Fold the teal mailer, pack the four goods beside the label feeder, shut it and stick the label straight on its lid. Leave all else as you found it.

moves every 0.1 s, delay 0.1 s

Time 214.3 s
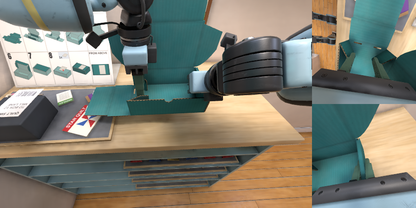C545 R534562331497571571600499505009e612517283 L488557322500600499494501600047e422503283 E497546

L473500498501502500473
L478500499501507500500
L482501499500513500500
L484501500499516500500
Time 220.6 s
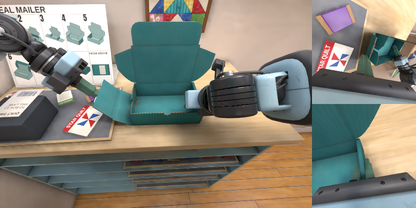C545 R534577331497572570600499505009e611524285 L458564321560580502580440504000e374533263 E497546

hold
R499500500500499500500
L500500500
L501499500
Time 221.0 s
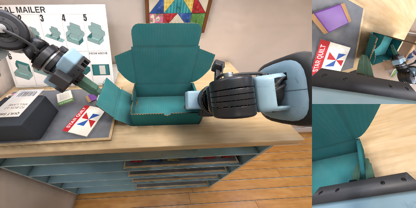C545 R534578331497572569600499504009e611525285 L460563321561579502579439504000e375533264 E497546

L505497501501500498500e500496500
R500501500 L509494501501500497500
R500502500 L511492500500500496500
L511492501500499496500
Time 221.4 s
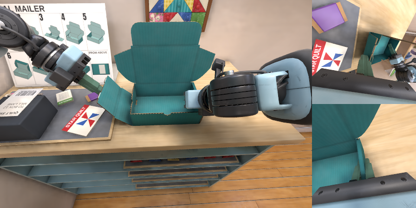C545 R534577331497572569600499505009e611524285 L463560321563577503577437503000e375531264 E497546

R500502500 L511494501500499497500
L512495501500500497500
L513495501500500496500
L512495501500500496500
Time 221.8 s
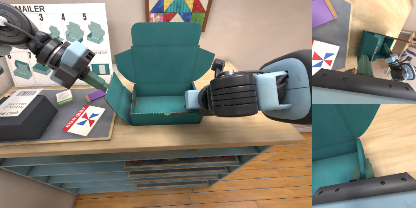C545 R534577331497573569600499505009e611524285 L467558321567574503574433504000e377531266 E497546

L512495501500500497500
L513496502
L513496501500500499500
L512496500501500499500
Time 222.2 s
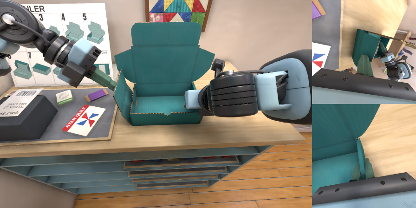C545 R534577331497573569600499505009e611524285 L473556322570572503571430504000e379532268 E497546

L512498500
L511499501500500499500
L510499501
L509499501
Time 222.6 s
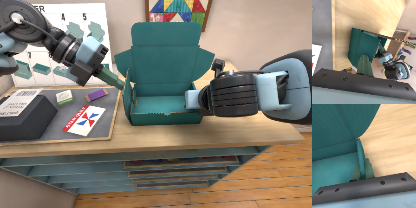C545 R534577331497573569600499505009e611525285 L478555322571571503571429504000e381531270 E497546

L506499500
hold
hold
hold
L502501501
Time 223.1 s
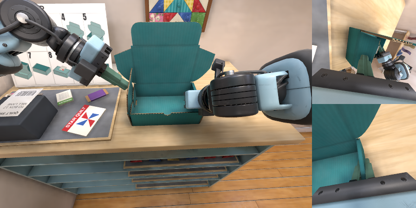C545 R534577331497572569600500505009e611525285 L480554322571571503571429504000e383531272 E497546

L504501501
L505501501
L505500501
L506500502
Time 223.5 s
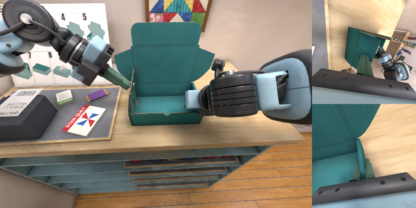C545 R534577331497573569600499505009e611524285 L481555322571571503571429504000e383531272 E497546

L506501502e503496502
L504502501500500500537
L501504501
L500507500500500501500
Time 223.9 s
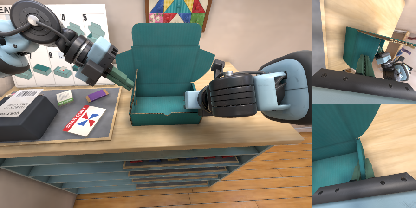C545 R534578331497572569600500505009e611525285 L483556323571571503571429504009e385530274 E497546

L500506500
L501505500
L500506500500500501500
L500507500500500501521
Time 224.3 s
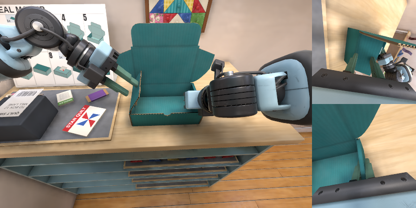C545 R534578331497573569600499505009e611525285 L483558323570571503571430504037e385531274 E497546

L501507500500500502500
L501506501
L502504500500500502500
L502505500
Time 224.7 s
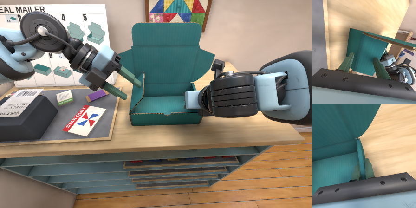C545 R534578331497573569600500505009e611525285 L483561323569573503573431503058e385532274 E497546

L503505500500500502500
L503506500500500503507
L502506500499500505500
L502505500499500506500
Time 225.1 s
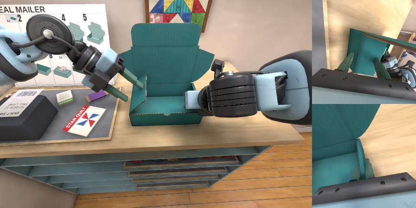C545 R534578331497573569600499505009e611525285 L484563323566575504575434504065e386531275 E497546

L503504501500500507500
L504505501500500508500
L504505500499500508500
L503504500500500508500
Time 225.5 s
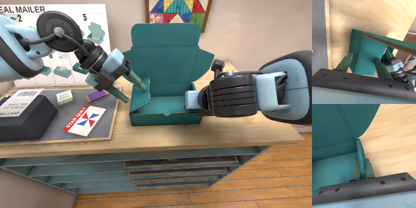C545 R534578331497573569600499505009e611525285 L485564323558582503581442504065e390529277 E497546

L503504500500500508503
L503504500499500508494
L503504500499500509500
L502505500500500510500e515488506
